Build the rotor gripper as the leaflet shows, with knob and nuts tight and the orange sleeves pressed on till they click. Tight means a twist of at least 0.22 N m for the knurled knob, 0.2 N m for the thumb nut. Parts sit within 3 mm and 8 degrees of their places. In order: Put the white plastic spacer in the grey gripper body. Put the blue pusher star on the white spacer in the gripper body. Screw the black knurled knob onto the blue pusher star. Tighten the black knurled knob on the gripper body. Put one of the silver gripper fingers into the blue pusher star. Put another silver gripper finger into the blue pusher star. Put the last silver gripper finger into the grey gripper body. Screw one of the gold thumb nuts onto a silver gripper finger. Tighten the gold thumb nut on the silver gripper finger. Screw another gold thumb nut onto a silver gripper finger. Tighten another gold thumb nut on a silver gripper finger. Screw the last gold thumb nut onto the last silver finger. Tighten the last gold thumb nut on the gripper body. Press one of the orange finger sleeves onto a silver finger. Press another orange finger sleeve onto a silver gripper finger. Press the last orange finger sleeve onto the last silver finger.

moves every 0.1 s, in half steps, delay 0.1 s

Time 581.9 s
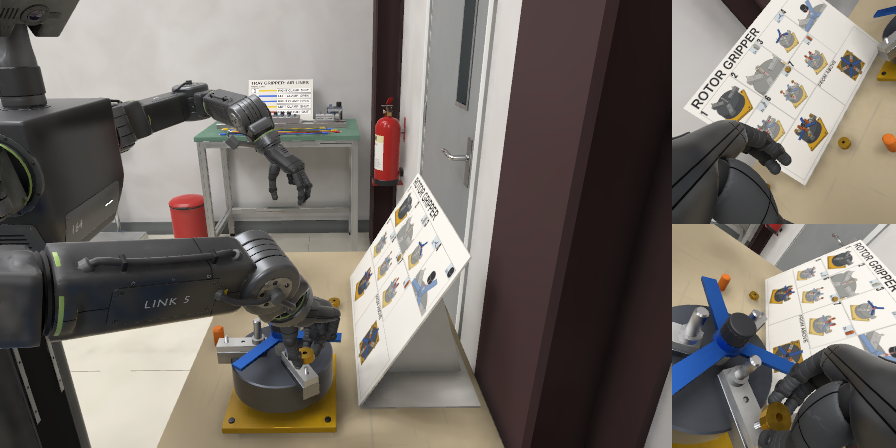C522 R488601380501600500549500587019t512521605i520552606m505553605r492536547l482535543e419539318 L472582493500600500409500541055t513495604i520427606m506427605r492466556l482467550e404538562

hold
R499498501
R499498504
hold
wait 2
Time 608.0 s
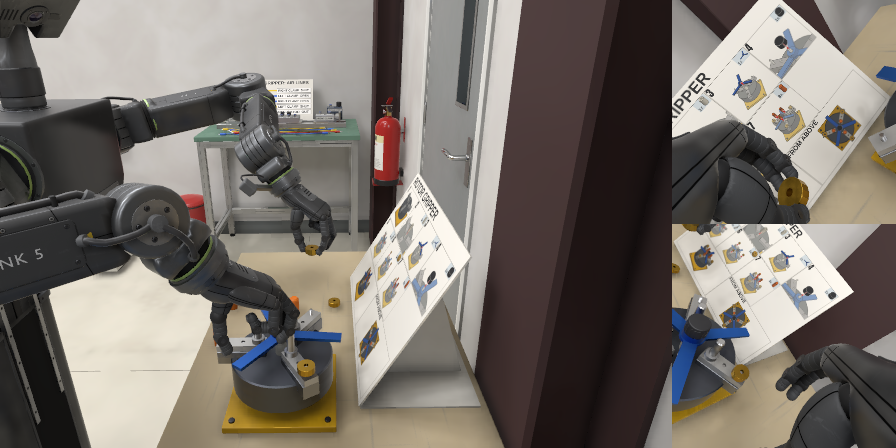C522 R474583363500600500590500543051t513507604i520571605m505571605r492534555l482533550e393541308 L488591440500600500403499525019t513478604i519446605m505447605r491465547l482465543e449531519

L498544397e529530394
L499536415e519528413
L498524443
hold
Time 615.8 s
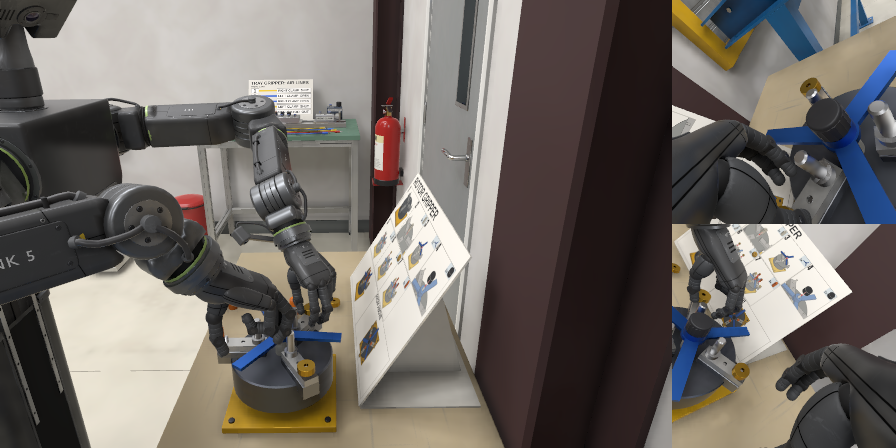C522 R473583362500600500590500543051t513507604i520571605m505571605r492534555l482533550e392542308 L487606412500600500436500577029t513481605i520441605m505439606r492466555l482467550e455541501

L488502589t492497499i500498500
L435500548t486492499e486492555
L420498472t496497500e503498489
L444498415t499500500e515500435
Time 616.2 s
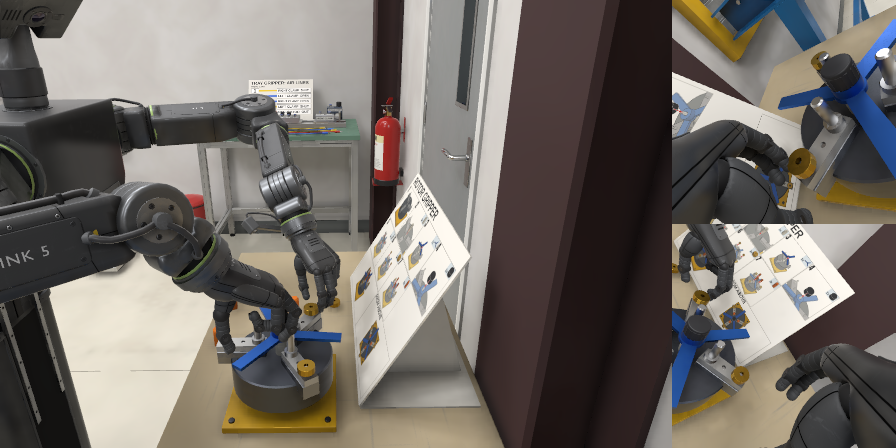C522 R475583364500600499590501544051t513507604i520571605m505571605r492534555l482533550e393541308 L488606424501600499435501576034t513481604i517430606m505440605r492466555l482467550e453541511

L500498414i503516499
L553498452i500510499
L572496528i500502500
L548500584
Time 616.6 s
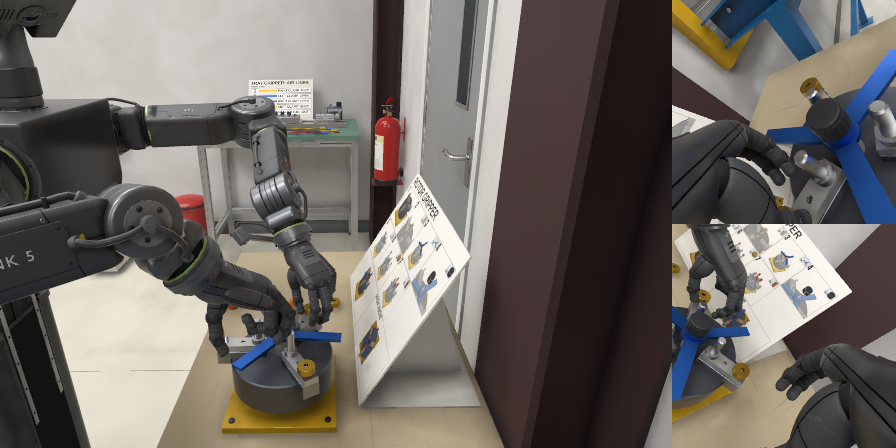C522 R473583362501600500590500543051t513507604i520571605m505571605r492534555l482533550e392541308 L489606412500600500436500577031t517484605i520442605m505440606r492466555l482467550e455542501

L487502587t492496500i500498501e483492577
L437500550t487492500e486492555
L432498482e502496493
L462498437t498499500i501505499e512504452
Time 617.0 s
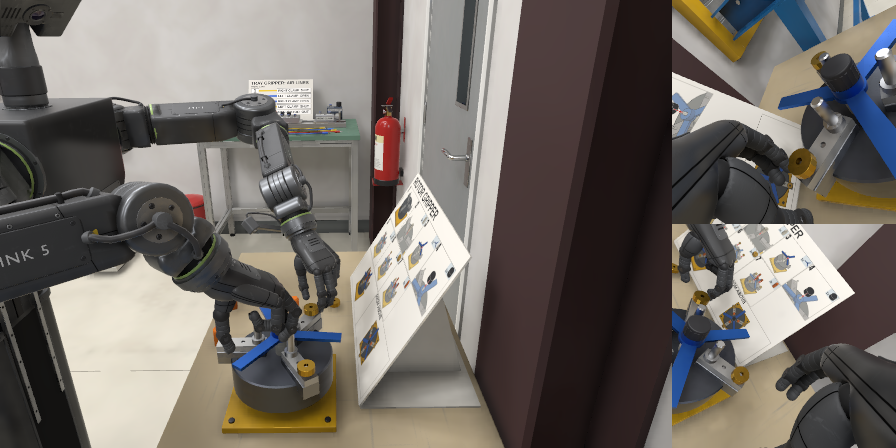C522 R475583364500600499590500544051t513507604i520571605m505571605r492534555l482533550e393541308 L489606424500600499436501576032t514482605i519435606m505440605r492466555l482467550e453541511

L488498445i504514499e512506452
L506498480t500501500i501513498m501503499e505500479
L517498509i500503500m501503499
Li500499500m500501500
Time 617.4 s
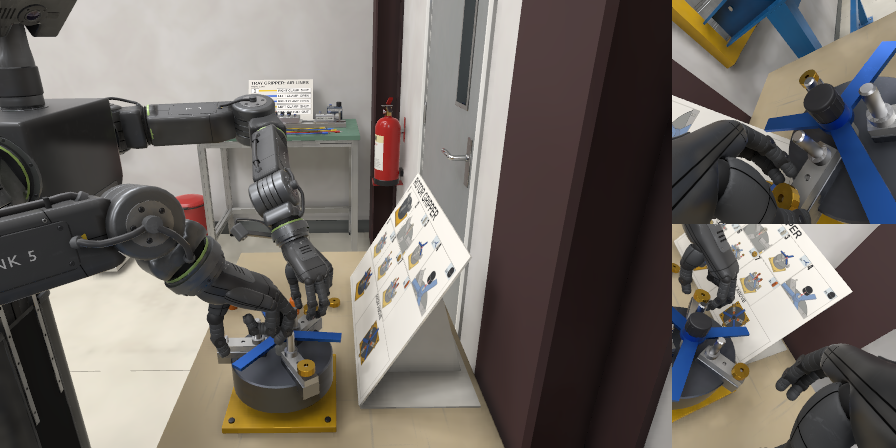C522 R473583362500600500590500543051t513507604i520571605m505571605r492534555l482533550e392541308 L486606416500600500436500577028t512481605i520442605m505440605r492466555l482467550e454541506

hold
Li500498500
hold
hold
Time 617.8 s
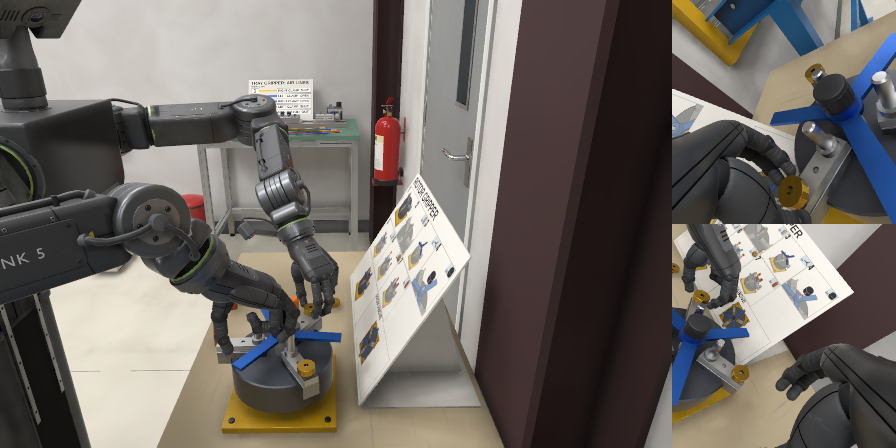C522 R474583363500600500590500543051t513507604i520571605m505571605r492534555l482533550e393541308 L488606418500600500436500577029t512482605i520440605m505440605r492466555l482467550e454541506

L497498503
L510498490
L528498465
L536496479
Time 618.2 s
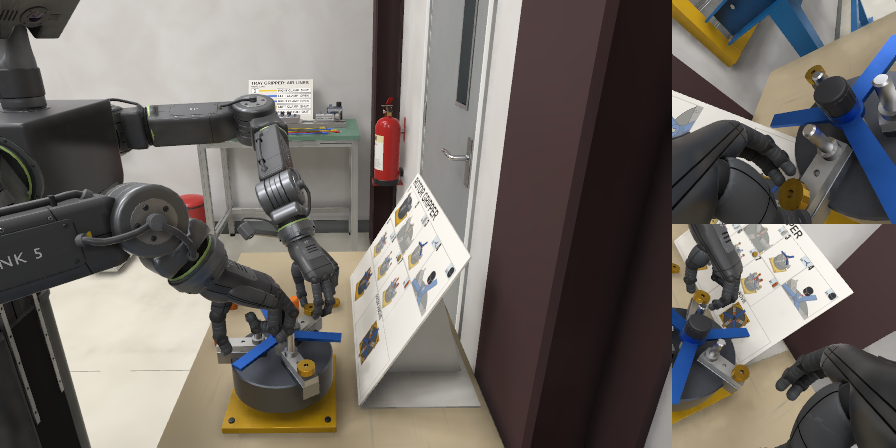C522 R474583363500600500590500543051t513507604i520571605m505571605r492534555l482533550e393541308 L489606417500600500436500577031t512483605i520440605m505440605r492466555l482467550e454541505

L532496536t501494499
L499498571t500484499
L444500563t500485498
L415500510t500496500e494492523
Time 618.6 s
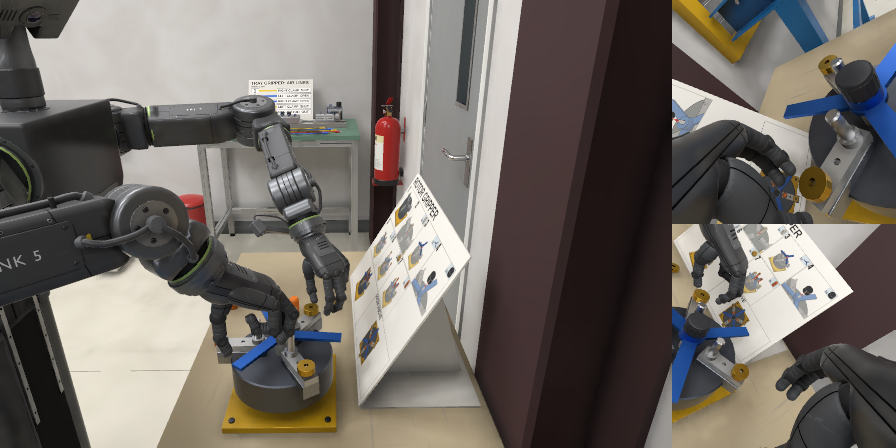C522 R474583363500600500590500543051t513507604i520571605m505571605r492534555l482533550e393541308 L492606421500600500436500577029t513482604i520440605m505440605r492466555l482467550e454542507

L428498442t500501500
L473500415i502514500
L530498427t500502500i501516499m503504499
L569496491i500504499m502504498
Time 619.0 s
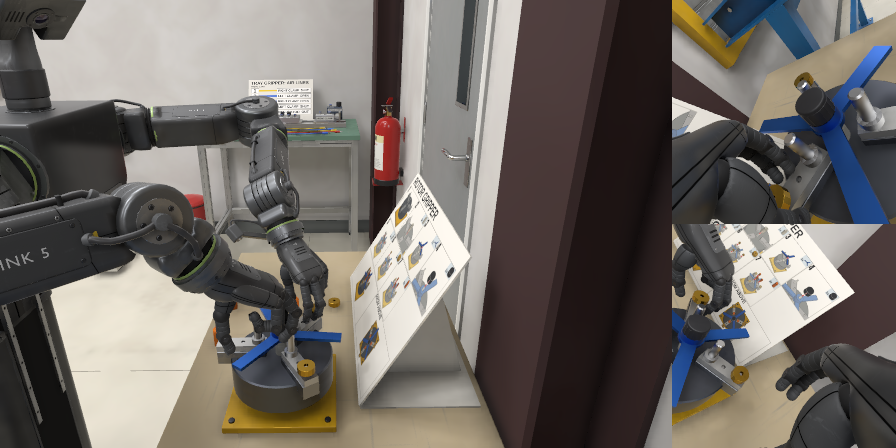C522 R474583363500600500590500544051t513507604i520571605m505571605r492534555l482533550e393542308 L484606414500600500436500577029t513481604i520439606m505438606r492466555l482467550e454541505

L565500562i500499500m501501500
L518502591e486492569
L457502577t488498500
L422500511500502500500t490495500
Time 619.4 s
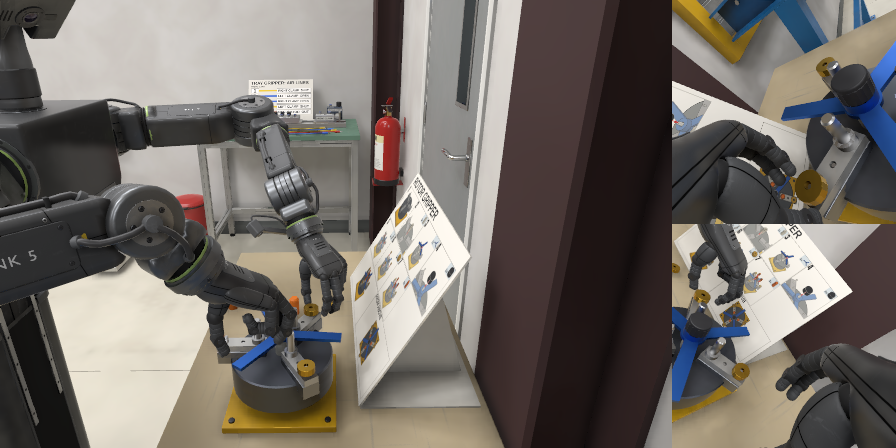C522 R474583363500600500590500543051t513507604i520571605m505571605r492534555l482533550e393541308 L491606421500600500436500577031t516484605i520440605m506440605r492466555l482467550e454542507

L428498439t497498500
L469498410t499499500i503513499
L526498426t501500500i502517499m502503499
L569496491i500504499
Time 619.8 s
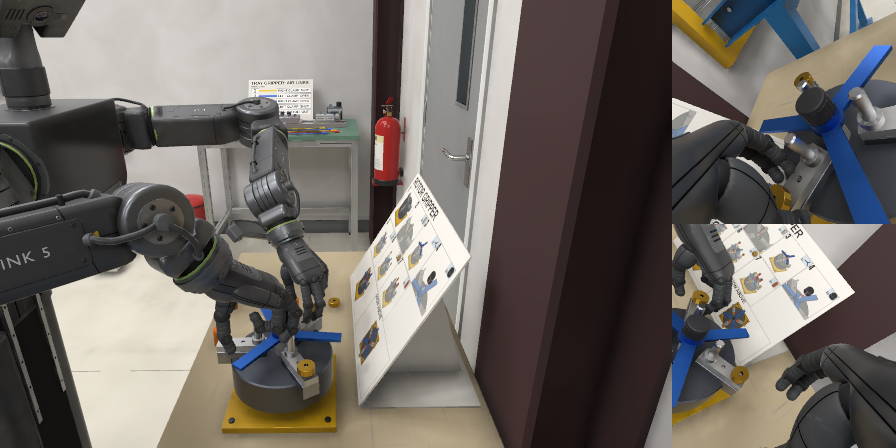C522 R474583363500600500590500544051t513507604i520571605m505571605r492534555l482533550e393541308 L484606414500600500436500577030t512481604i520439605m505438606r492466555l482467550e454542505

L568500562i500499500e492498532
L519502592e486494569
L457502577t487499500e483490572
L422502511t489495499e494498525
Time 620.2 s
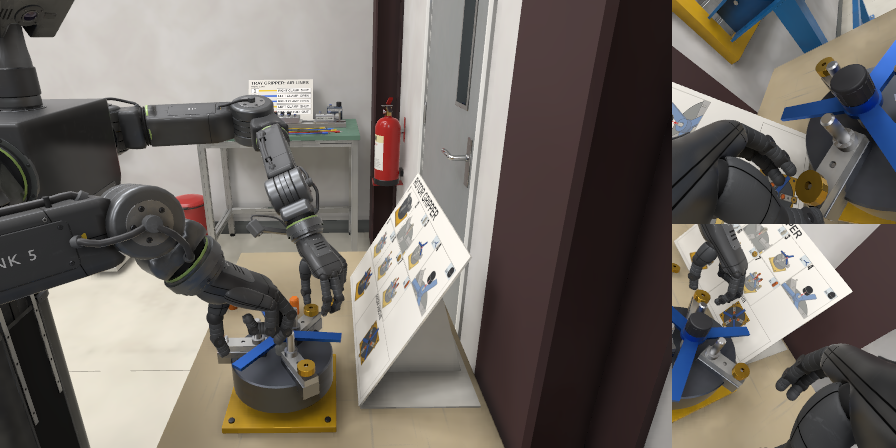C522 R474583363500600500590500543051t513507604i520571605m505571605r492534555l482533550e393541308 L491606421500600500436500577031t517484605i520440605m505440605r492466555l482467550e454542507

L429498441t497499500e511502456
L471500412i501513499
L527500427t501500500i501516499
L568498490i500504500m502504499
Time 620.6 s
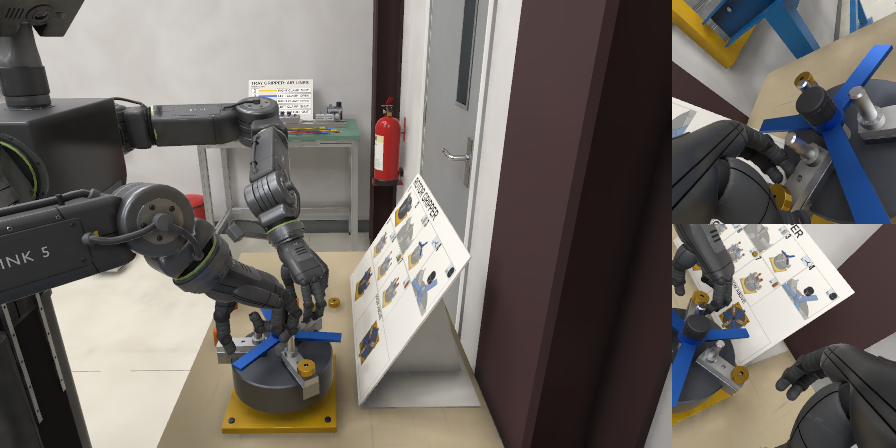C522 R474583363500600500590500544051t513507604i520571605m505571605r492534555l482533550e393541308 L484606414500600500436500577031t512482605i519439605m504438606r492466555l482467550e454542505

L567500561i501500500
L519500589i500498500
L457500577t488499501e483492572
L432498521t484496500e492490530
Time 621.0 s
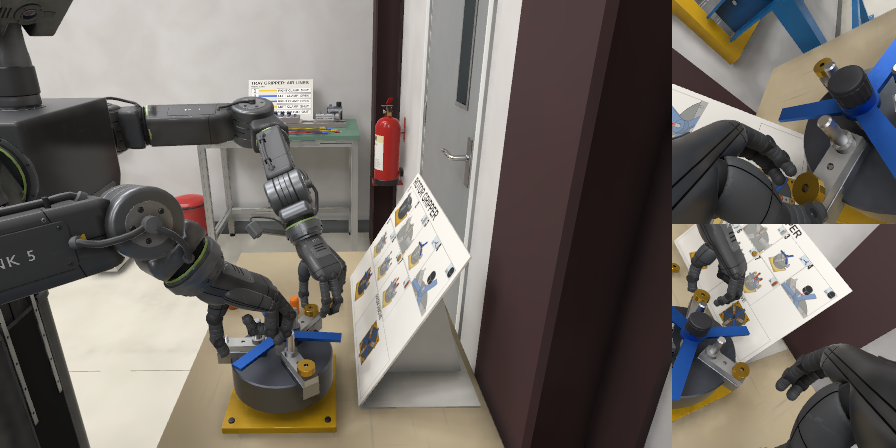C522 R474583363500600500590500543051t513507604i520571605m505571605r492534555l482533550e393541308 L491606421500600500436500577031t519483605i520441605m506440605r492466555l482467550e454543507

L447500459t495499500i500502500e508498470
L479500440t498500500i502513500
L501498463i502517499
L502496482499488501500t501500500i500513498m502491503
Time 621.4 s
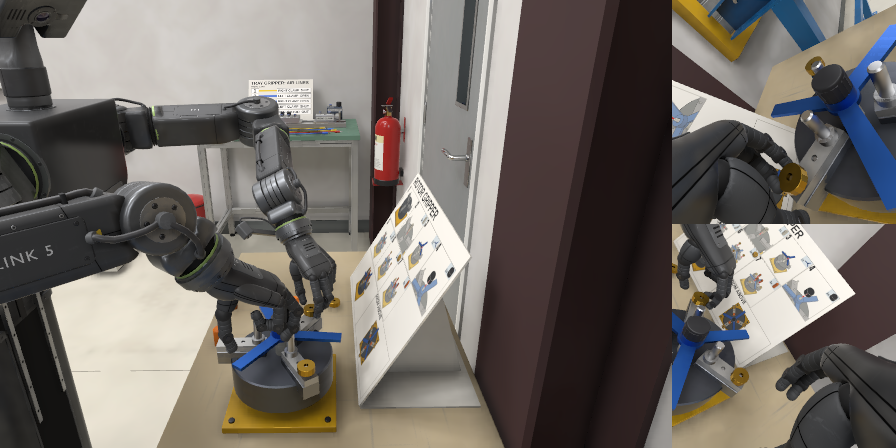C522 R475583365500600499590500544051t513507604i520571605m505571605r492534555l482533550e393541308 L488607420501600501434500575027t512481605i520435606m503449603r492466555l482467550e454542508

L499496487499454501500i500511498m502487504
L500498492500422500500i500509498m502491502
L504500501500404500500m501498500e508512451
L506500506499416499500i500501500m500502499
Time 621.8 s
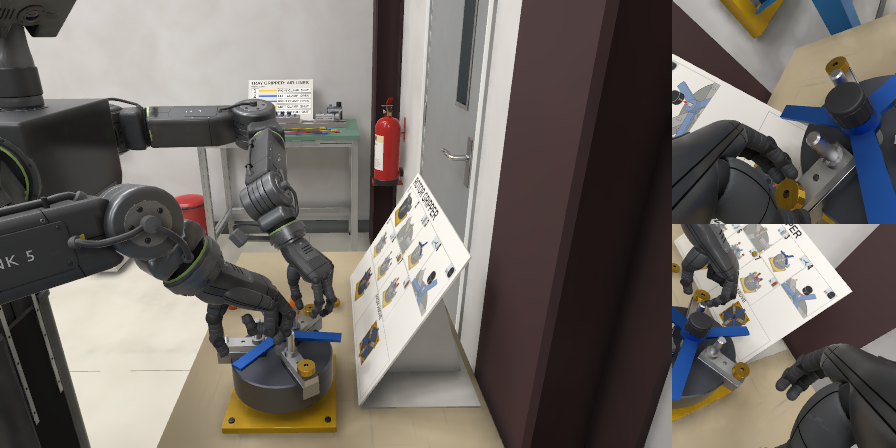C522 R473583362500600500590500543051t513507604i520571605m505571605r492534555l482533550e392541308 L487606417499600501415499553028t512481605i520446604m505437606r492466555l482467550e455544504

L503500506499448499500i499499501m500503499
Li499498501
hold
Li500497500
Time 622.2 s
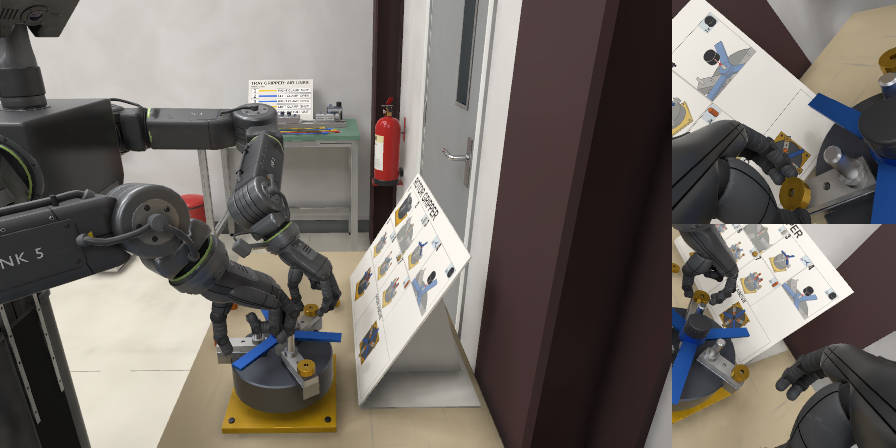C522 R474583363500600500590500543051t513507604i520571605m505571605r492534555l482533550e393541308 L488607418500600500403500525027t512481605i520444605m505439605r492466555l482467550e455545498

Li500497500
Lt500494500i500504500m500505500
Li500504500
Lt500497500i500504500m500505500
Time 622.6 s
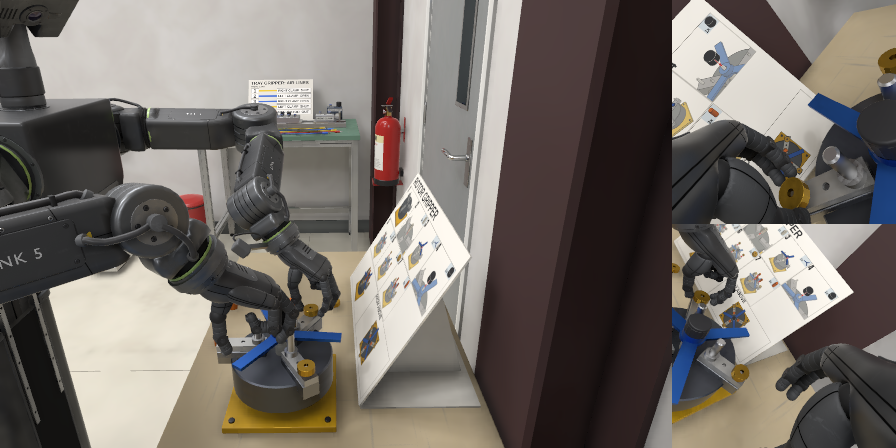C522 R474583363500600500590500543051t513507604i520571605m505571605r492534555l482533550e393541308 L488607418500600500403500525024t512480605i520444605m505442605r492466555l482467550e455545498

Lt500500499i500499500m500505500
Lm500505500
Lt500497500i500501500m500501500
Lt502478494i499510497m499507496r500500499l500500499
Lt504465486i498517494m499513493r500500497l500500498
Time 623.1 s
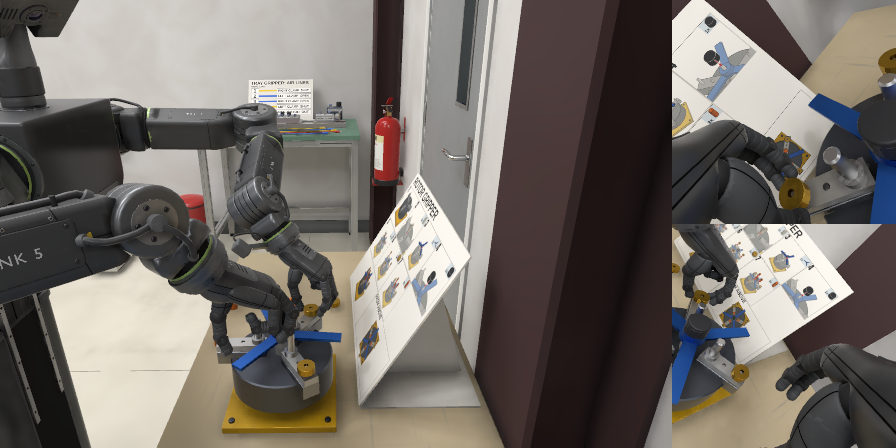C522 R474583363500600500590500543051t513507604i520571605m505571605r492534555l482533550e393541308 L488606418500600500403500525023t512480605i520444605m505446606r492466555l482467550e455545498

L499498501500508500500t504469487i498514495
L499498501500520500500t504467485i498516494m500514493l501500498
L499498501499532499500t505465483i497517493m500515492r500500498l501500498
L500498500499538499500t505462480i497519492m499517491r500500498
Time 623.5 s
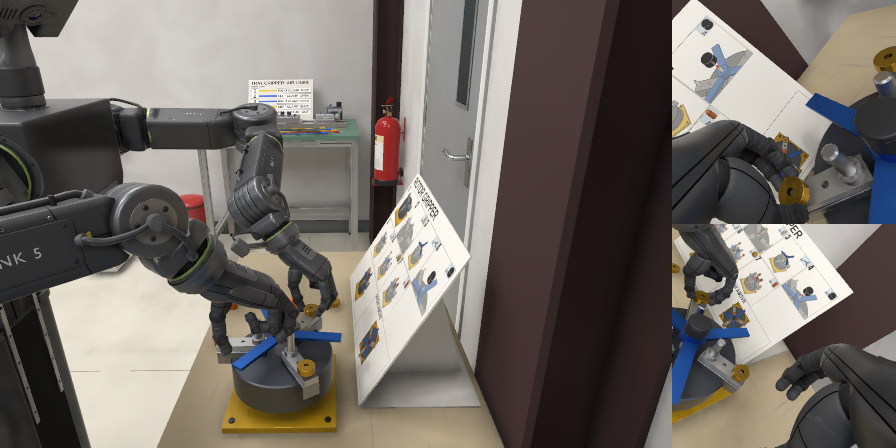C522 R474583363500600500590500543051t513507604i520571605m505571605r492534555l482533550e393541308 L488607418500600500404500527018t513477604i520446605m505447605r492466553l482467548e455545498

L500498500499540499500t504459476i496522491m498519490r500500498l500500498e498490518
L499496499500540500500t503457474i497523490m499519490r500500498l500500498
L500496500500540500500r500500498
L499496499500540500500i501525489r500500498l500499498
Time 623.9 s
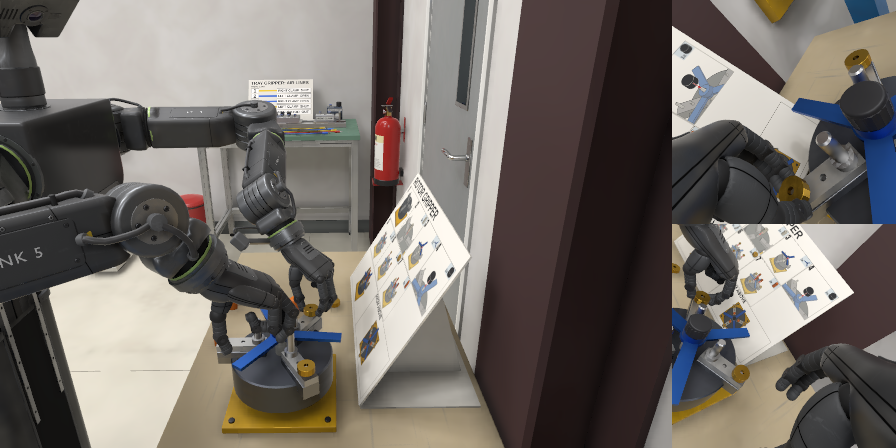C522 R474583363500600500590500544051t513507604i520571605m505571605r492534555l482533550e393541308 L488607418500600500412500548018t516477604i516445605m505448604r492466551l482467546e455544502

L499496499499540499500
L499496499499540499500t498458475r500499499
L499496499499540499500
L497496497500540500500t495458474m501515491r500499499l500499499
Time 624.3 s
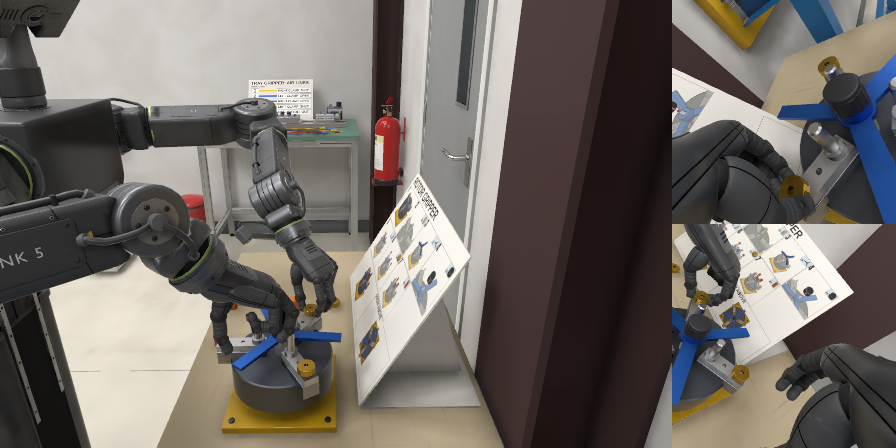C522 R474583363500600500590500543051t513507604i520571605m505571605r492534555l482533550e393541308 L488607418500600500428500570016t520476604i516445605m503451604r492466548l482466543e454543505

L496496496500542500500
L494496494499542499500
L492496494497536500500t493457474m497516491r499499499e501500499
L494498500500498500500e500500500
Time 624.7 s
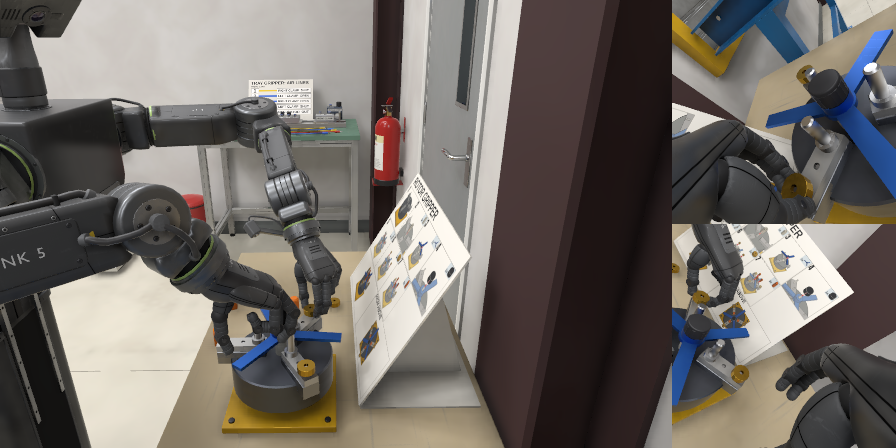C522 R474583363500600500590500544051t513507604i520571605m505571605r492534555l482533550e393541308 L489607418500600501447500585017t520477604i517445605m507449604r492465547l482465543e454542506

hold
hold
Lt493458474i500525489
hold
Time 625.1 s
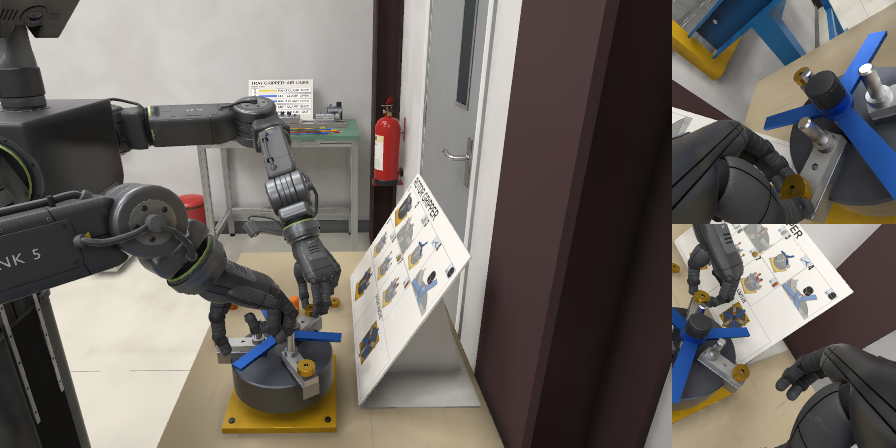C522 R474583363500600500590500543051t513507604i520571605m505571605r492534555l482533550e393541308 L489607418500600501446499584017t518476604i517445605m506449604r491464547l482465542e454542506

Lt496460477i499524489m498515492
L494496500t505483495i500510497m499506497
Lt512523510i498496501m501499500
L489492508t508528512i497493501m502498500
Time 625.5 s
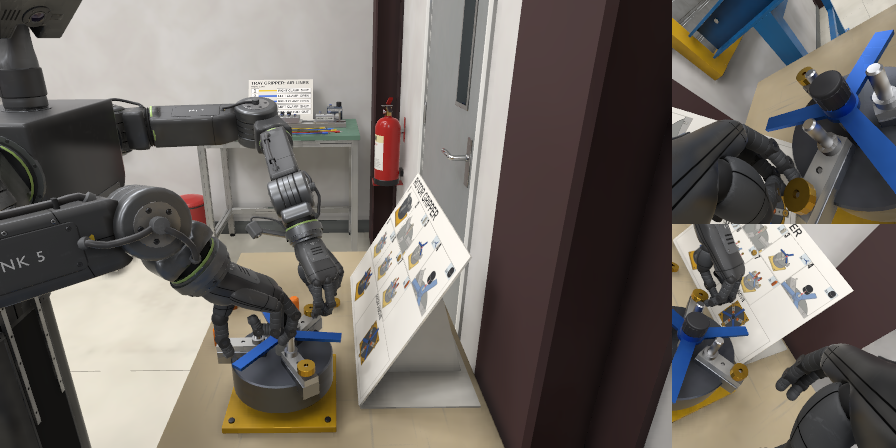C522 R475583362500600500590500543051t513507604i520571605m505571605r492534555l482533550e393541308 L490607417500600501446499584000t507449592i521451604m504450604r491464547l482465542e454542506

Lt506527510i499495501m501498500
Lt506524508i499496500m500497499
Lt505520505i499495500m500496500
Lt503529505i500490500m500489500r500500503l500501503
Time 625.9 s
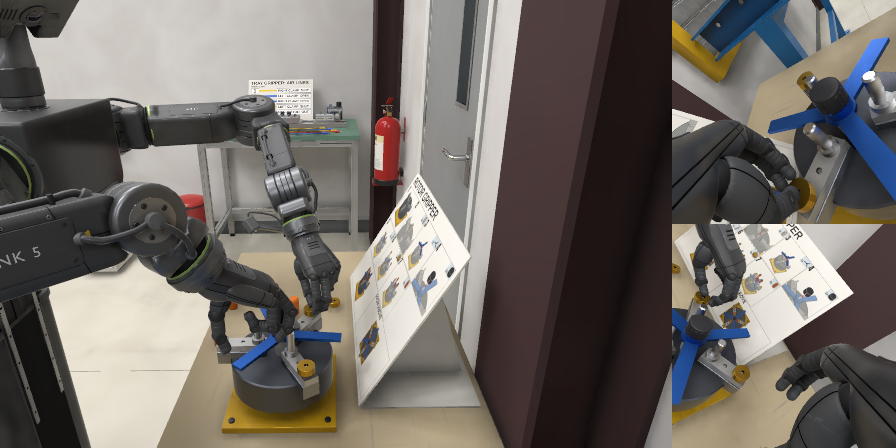C522 R474583363500600500590500543051t513507604i520571605m505571605r492534555l482533550e393541308 L489605418501600500447500585006t514463600i518443605m506447605r491464547l482465542e454542506

L496504504t502538504i501486501m500485501r500501503
L494492506500502500500t501546501i502486500m500485500r500502506l501502505
L491476508500506500500t500549499i502492499r500501503l500501502
L488468537500512500500t500533496i501498499m499495500l500500501
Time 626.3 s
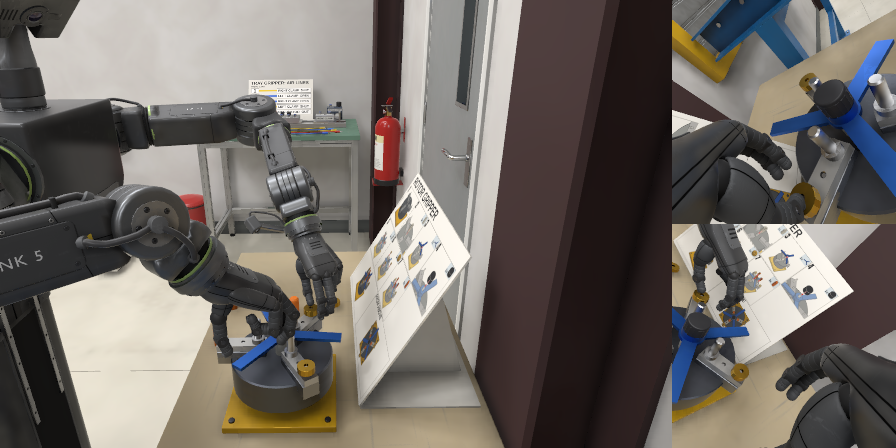C522 R474583363500600500590500543051t513507604i520571605m505571605r492534555l482533550e393541308 L489604417500600500447500585040t515482604i518429606m506432605r491466550l482466546e454541506

L486464569500522500500t500496500r500500502l500500501
L484482599500528500500t500484503
L488502614499532501500t500484503
L499526617499534501500t499491501r500500502l501500501e463530586
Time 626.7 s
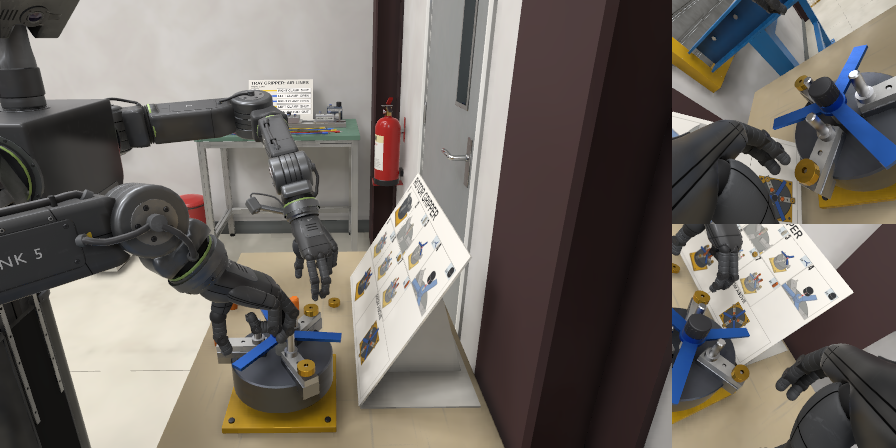C522 R474583363500600500590500544051t513507604i520571605m505571605r492534555l482533550e393541308 L487600425501600500455500589068t515507603i520426605m505427605r491466553l482467548e451540517

L513546612499534501500t498496500l501500501
L526562602500534500500t498498500l500500501
L538574594501532501500l500500501
L542578587501532501500
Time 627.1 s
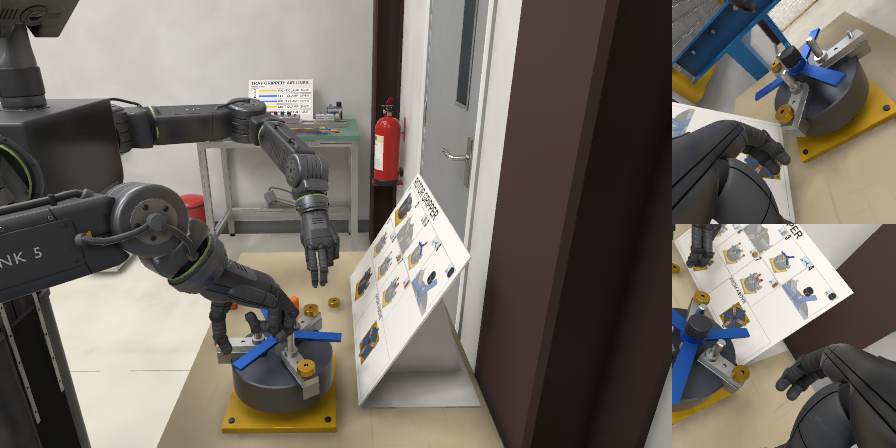C522 R474583363500600500590500543051t513507604i520571605m505571605r492534555l482533550e393541308 L488605445500600499474501596056t514495604i520426605m505427605r491466555l482467549e444547530

L544578580500530500500
L537568567500526497500
L530554552500520497500
L518534533501512499500
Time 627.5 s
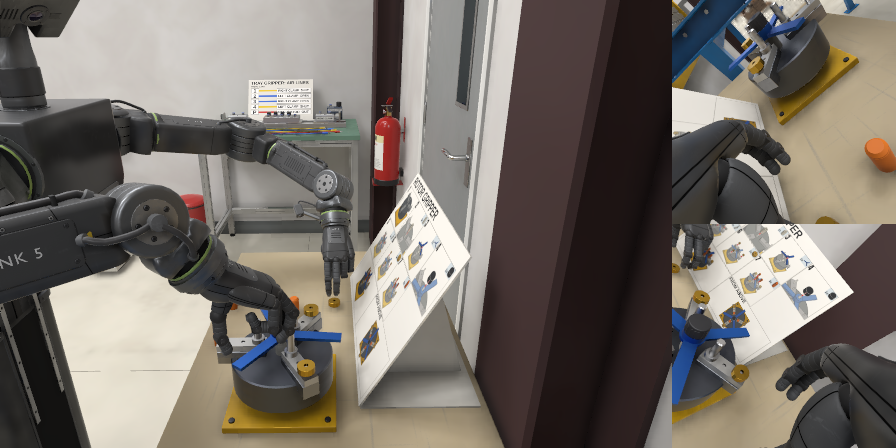C522 R474583363500600500590500543051t513507604i520571605m505571605r492534555l482533550e393541308 L496618460499600499493501600055t513494604i520426605m505427605r491466555l482467550e443558530

L508516517
hold
hold
hold
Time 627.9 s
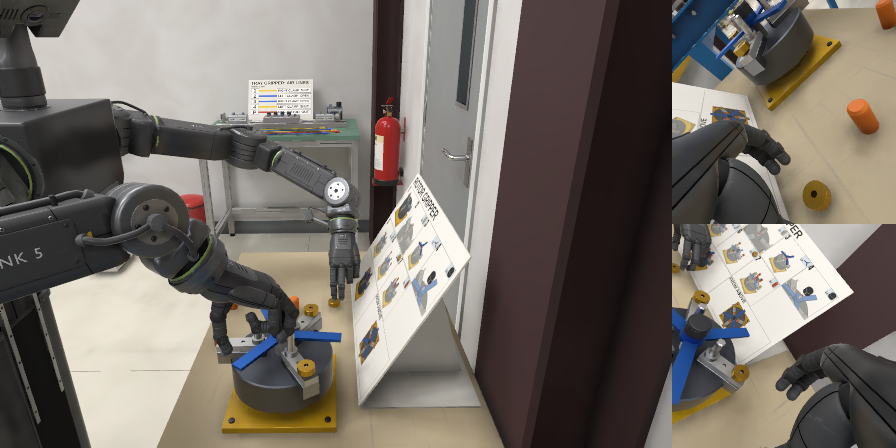C522 R474583363500600500590500543051t513507604i520571605m505571605r492534555l482533550e393541308 L499624465500600500500500600055t513494604i520426605m505427605r491466555l482467550e443561528

L493508498t500496500i500505500m500504500
L489518497t500494500i500507500m500505500
L486528497m500505500
L487532498t500495500i500505500m500505500e499512496
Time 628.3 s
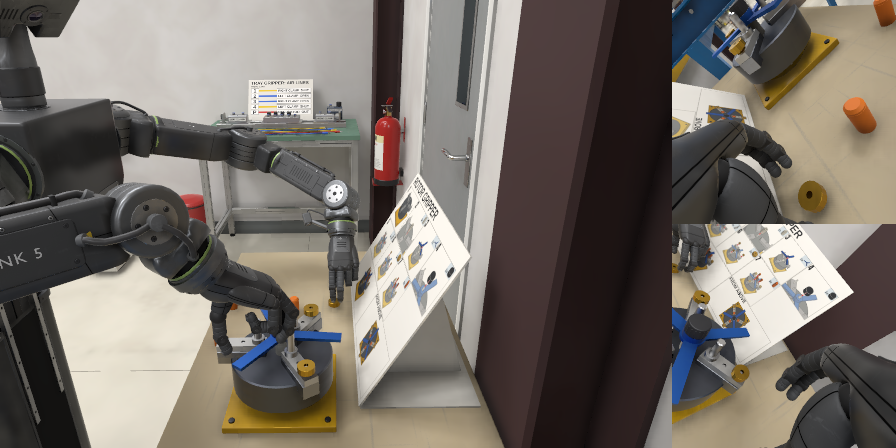C522 R474583363500600500590500543051t513507604i520571605m505571605r492534555l482533550e393541308 L499626465500600500500500600049t513491604i519431605m505430605r491466555l482467550e443562528

L492530500t500496500i500505500m500505500e502510493
L494524500t499496500m500505500
L497514500t499496500i500504500m500505500
Lt500496500i500504500m500505500
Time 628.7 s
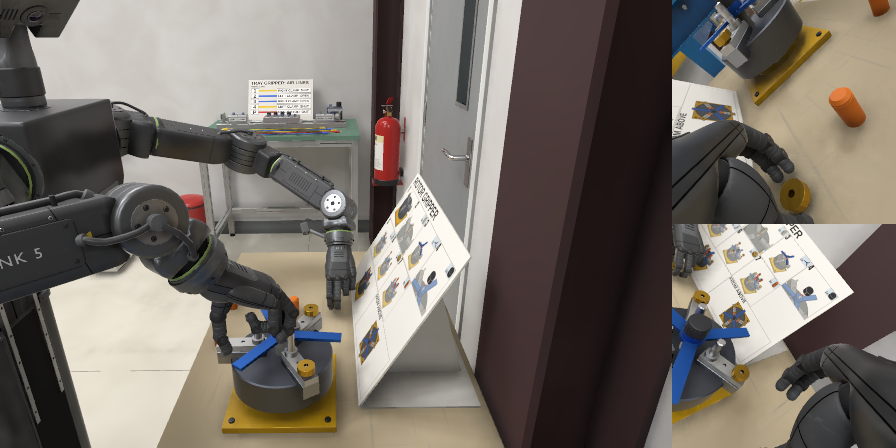C522 R474583363500600500590500543051t513507604i520571605m505571605r492534555l482533550e393541308 L497631464500600500500500600037t513486604i519437605m505436605r491466555l482467550e442564528

Lt500496500i500504500m500505500
Lt500496500i500504500m500505500
Lt500496500i500503500m500505500
Lt500496500i500503500m500505500
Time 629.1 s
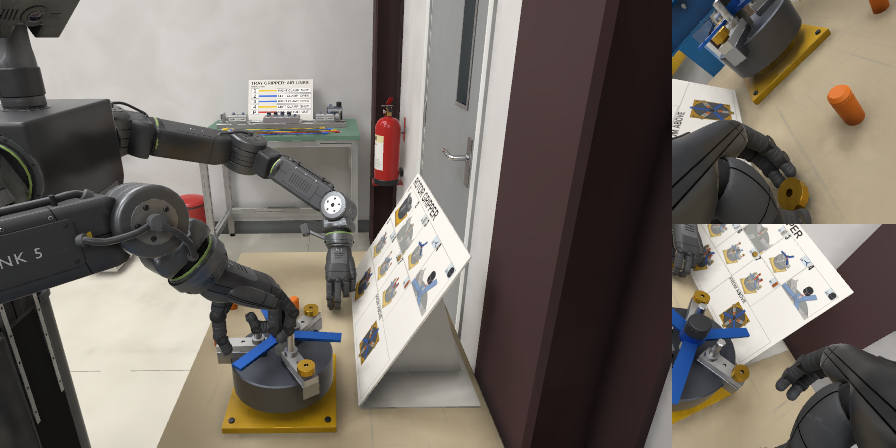C522 R474583363500600500590500543051t513507604i520571605m505571605r492534555l482533550e393541308 L497632464500600500500500600026t513481604i519442605m505443605r491466555l482467550e443564528

Lt500496500i500503500m500505500
Lt500501500i500503501m501500500
Lt500501500i500504501
Lt500495499i500500499m500503499
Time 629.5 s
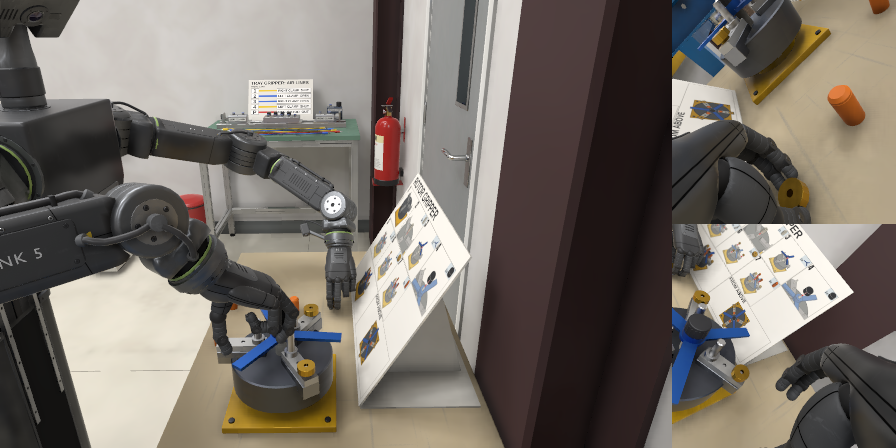C522 R474583363500600500590500543051t513507604i520571605m505571605r492534555l482533550e393541308 L497632464500600500500500600023t513480605i520445606m505445606r491466555l482467550e443564528

Lt501487497i500502498m499506498r500500498l500500499
L499496501t501489498l501500498
L499476501t501489497i500504499m500506498r500500497
L494452497t500488497i499505499m500507498l501499498
